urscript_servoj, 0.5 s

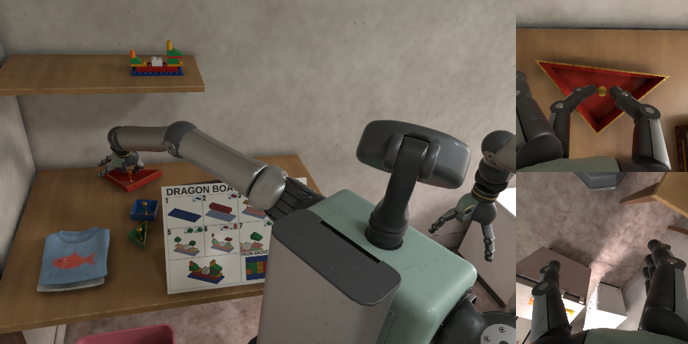R joints 122 15 -100 98 -84 30 83, 485 -26 217, 0 0 -100, 0 100 0, 126, tips 0 -75 145, 23 74 147, 0 74 147, -23 74 147. L joints 50 109 -134 41 17 39 -123, 18 999 53, 26 41 -87, 85 -53 0, 18, tips 0 20 145, 23 -103 129, 0 -16 147, -23 -102 129. Torso joints 599. Base. Camera -514 -231 929, 59 60 -55, 75 -66 8
servoj([2.1223, 0.2580, -1.7513, 1.7177, -1.4599, 0.5219, 1.4402]) # right
rq_move(0) # right
set_thumb([0.000, -0.075, 0.145]) # right
set_index([0.023, 0.074, 0.147]) # right
set_middle([0.000, 0.074, 0.147]) # right
set_ring([-0.023, 0.074, 0.147]) # right
servoj([0.8731, 1.8982, -2.3314, 0.7075, 0.2991, 0.6867, -2.1421]) # left
rq_move(218) # left
set_thumb([0.000, 0.020, 0.145]) # left
set_index([0.023, -0.103, 0.129]) # left
set_middle([0.000, -0.016, 0.147]) # left
set_ring([-0.023, -0.102, 0.129]) # left
set_torso([0.599])
set_base([0.000, 0.000, 0.0000])

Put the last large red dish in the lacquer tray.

servoj([2.1187, 0.2577, -1.7528, 1.7197, -1.4572, 0.5181, 1.4431]) # right
servoj([0.9167, 1.8972, -2.3364, 0.7065, 0.2491, 0.6858, -2.1906]) # left
rq_move(255) # left
set_thumb([0.000, 0.011, 0.142]) # left
set_index([0.023, -0.099, 0.132]) # left
set_middle([0.000, -0.002, 0.142]) # left
set_ring([-0.023, -0.099, 0.132]) # left
set_torso([0.601])
set_base([0.000, 0.000, 0.0002])
